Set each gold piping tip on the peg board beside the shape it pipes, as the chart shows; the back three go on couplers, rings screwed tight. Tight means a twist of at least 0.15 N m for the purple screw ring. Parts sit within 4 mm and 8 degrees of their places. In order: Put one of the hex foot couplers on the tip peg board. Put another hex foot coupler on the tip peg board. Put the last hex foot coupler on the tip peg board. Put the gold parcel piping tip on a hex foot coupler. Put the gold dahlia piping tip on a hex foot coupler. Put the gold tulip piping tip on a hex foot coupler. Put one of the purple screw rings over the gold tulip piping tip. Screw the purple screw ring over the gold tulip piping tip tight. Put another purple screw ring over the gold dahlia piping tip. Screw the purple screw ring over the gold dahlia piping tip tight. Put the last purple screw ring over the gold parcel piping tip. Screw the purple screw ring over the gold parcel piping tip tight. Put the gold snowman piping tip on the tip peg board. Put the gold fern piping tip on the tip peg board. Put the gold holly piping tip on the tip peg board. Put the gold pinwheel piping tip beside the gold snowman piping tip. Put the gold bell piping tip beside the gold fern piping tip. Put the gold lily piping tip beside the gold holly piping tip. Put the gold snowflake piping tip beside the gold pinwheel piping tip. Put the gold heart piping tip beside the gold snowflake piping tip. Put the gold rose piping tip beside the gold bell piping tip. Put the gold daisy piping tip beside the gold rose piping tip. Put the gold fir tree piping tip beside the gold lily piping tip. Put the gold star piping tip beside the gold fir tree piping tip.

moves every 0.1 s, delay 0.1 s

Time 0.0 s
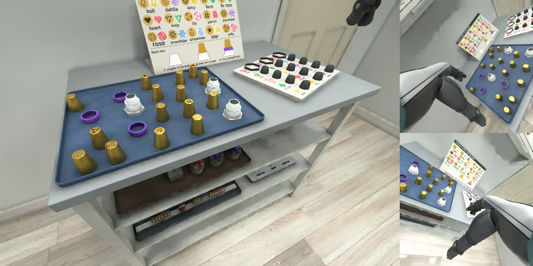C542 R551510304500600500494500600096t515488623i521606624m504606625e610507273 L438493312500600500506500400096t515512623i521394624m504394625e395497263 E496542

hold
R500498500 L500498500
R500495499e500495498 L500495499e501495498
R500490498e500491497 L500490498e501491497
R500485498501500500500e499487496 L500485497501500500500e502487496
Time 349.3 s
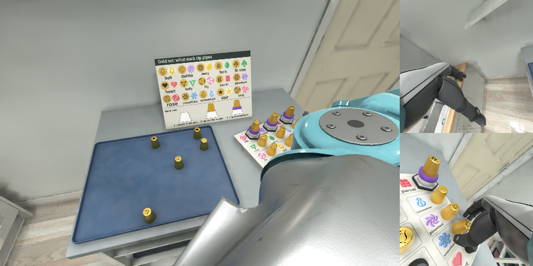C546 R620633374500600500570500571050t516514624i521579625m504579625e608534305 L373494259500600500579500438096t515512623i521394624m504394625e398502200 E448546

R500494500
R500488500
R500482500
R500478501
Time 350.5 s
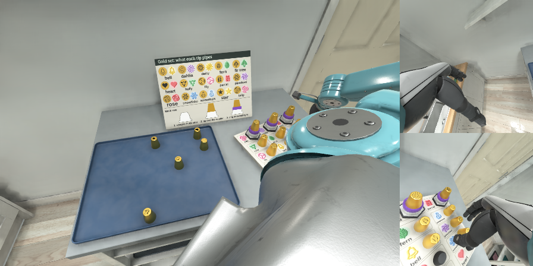C546 R599614376500600500566500575050t516514624i521579625m504579625e606521303 L373494259500600500579500438096t515512623i521394624m504394625e398502200 E448546

R448498505500496500500
R449498505500496500500
R450499505500496500500e492513522
R450501505500496500500
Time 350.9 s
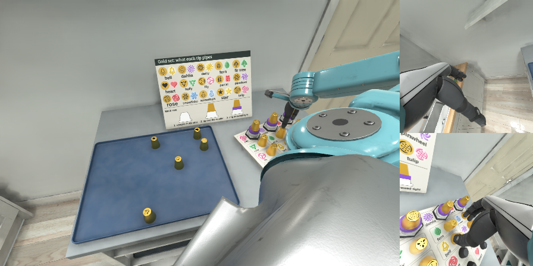C546 R580613378501600500562500579050t516514624i521579625m504579625e604524310 L373494259500600500579500438096t515512623i521394624m504394625e398502200 E448546

R450502506500496501500
R450502506500495501500
R449503505500495500500
R449503505500496500500
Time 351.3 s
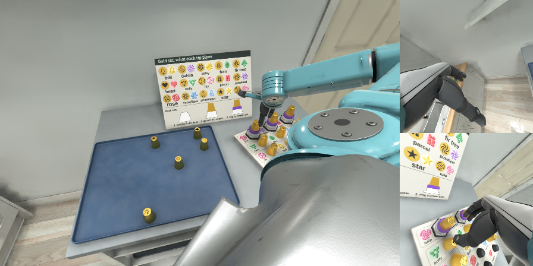C546 R559613380500600500556500583050t516514624i521579625m504579625e599529321 L373494259500600500579500438096t515512623i521394624m504394625e398502200 E448546

R449503505500496500500
R450504505500496500500
R450506505500496500500
R449506506500496500500
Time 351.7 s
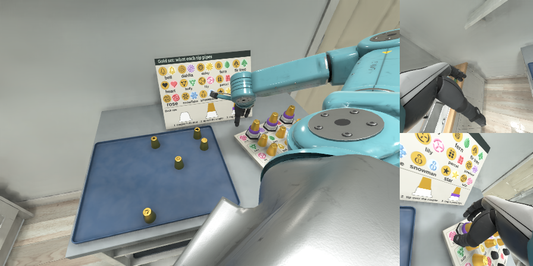C546 R537615382500600500552500586050t516514624i521579625m504579625e588537334 L373494259500600500579500438096t515512623i521394624m504394625e398502200 E448546

R448507505500496500500
R449508505500496500500
R453510504500496500500
R456510504500496500500e464512515
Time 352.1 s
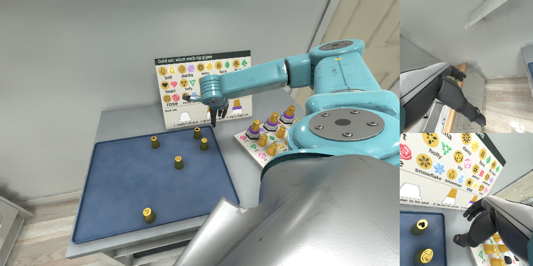C546 R513619385501600500546500589050t516514624i521579625m504579625e569547347 L373494259500600500579500438096t515512623i521394624m504394625e398502200 E448546

R463511503500497501500
R470511503501497501500
R478515502
R483518501500498500500
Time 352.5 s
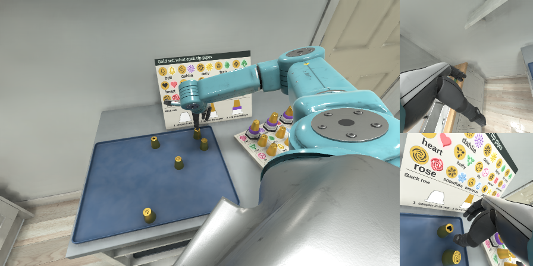C546 R500623386500600500542500591050t516514624i521579625m504579625e559550350 L373494259500600500579500438096t515512623i521394624m504394625e398502200 E448546

R490521500
R496522499
R499518500
R501514500
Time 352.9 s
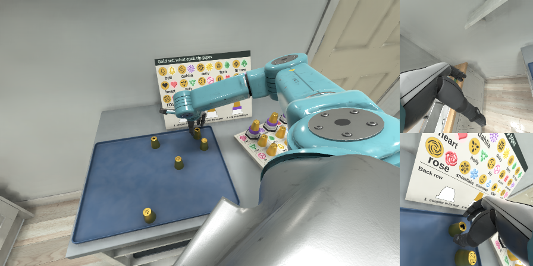C546 R496632386501600500541500591050t516514624i521579625m504579625e552555351 L373494259500600500579500438096t515512623i521394624m504394625e398502200 E448546

R500511500
R500509500
R500506501
hold
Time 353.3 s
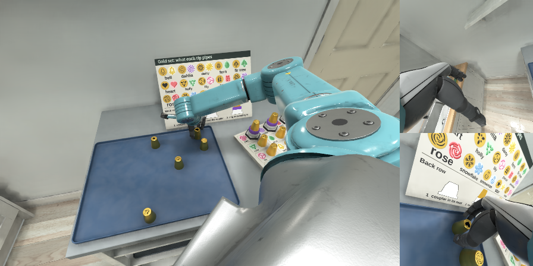C546 R496637386500600500541500591050t516514624i521579625m504579625e551557351 L373494259500600500579500438096t515512623i521394624m504394625e398502200 E448546

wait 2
Rt499506500i500495500m500495500
hold
Ri500495500m500495500
Rt500504500i500495500m500495500
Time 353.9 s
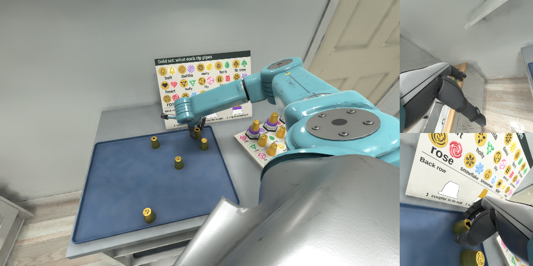C546 R496637386500600500541500591043t515518624i521576625m504576625e551557351 L373494259500600500579500438096t515512623i521394624m504394625e398502200 E448546

Rt500503500i500495500m500495500
Rt500503500i500495500m500495500
Rt500503500i500495500m500495500
Rt500503500i500495500m500495500
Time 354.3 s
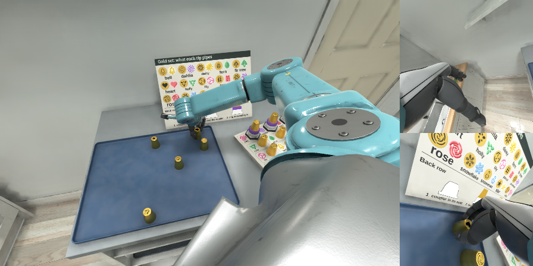C546 R497637386500600500541500591033t515522624i521570625m504570625e551557351 L373494259500600500579500438096t515512623i521394624m504394625e398502200 E448546

Rt500504500i500495500m500495500
Rt500504500i500495500m500495500
Rt500499500i500495500m500499500
Rt500501500i500499500
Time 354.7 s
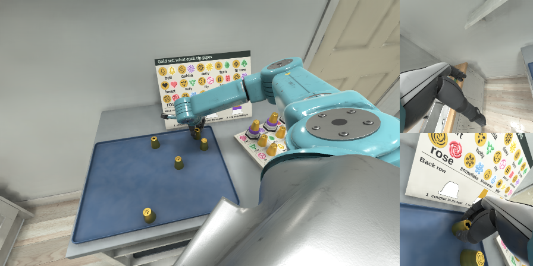C546 R497637386500600500541500591025t515525624i521564626m504565626e551557351 L373494259500600500579500438096t515512623i521394624m504394625e398502200 E448546

Rt501507499i500497499m500498499
Rt501513497i500496498m500496498
Rt501509498i500496499m500497499
Rt500509498i500495499m500496499
hold
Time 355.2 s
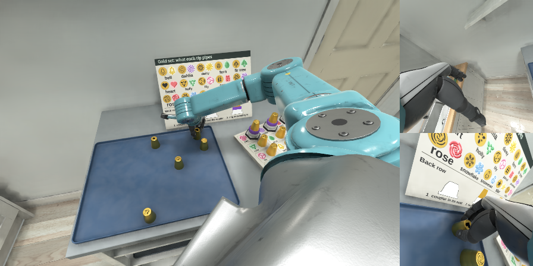C546 R497637386500600500541500591023t515526624i521564625m504565625e551557351 L373494259500600500579500438096t515512623i521394624m504394625e398502200 E448546

Rm500495499
hold
R500499500
R500495499
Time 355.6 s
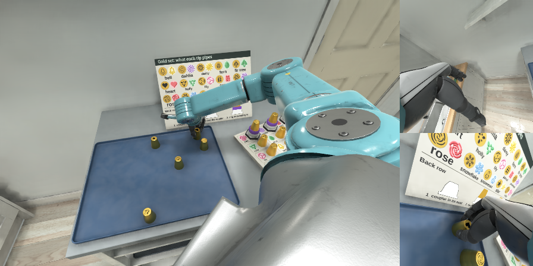C546 R497637386500600500541500591023t515526624i522563626m504564626e551557351 L373494259500600500579500438096t515512623i521394624m504394625e398502200 E448546

R500489500
R500482500
R500477500
R502474499t501509498i499494498e507487501
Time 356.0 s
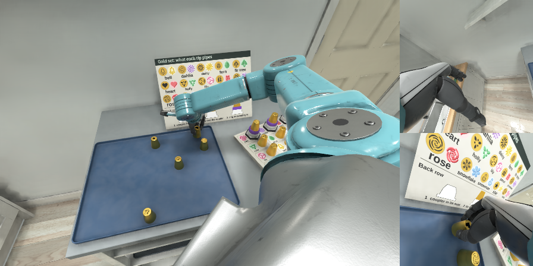C546 R497632386500600500541500591023t515526624i522563626m504564626e552556351 L373494259500600500579500438096t515512623i521394624m504394625e398502200 E448546

R507473498500501500500m500495498
R515476497t501510498
R524479497500502500500
R535482496500503500500
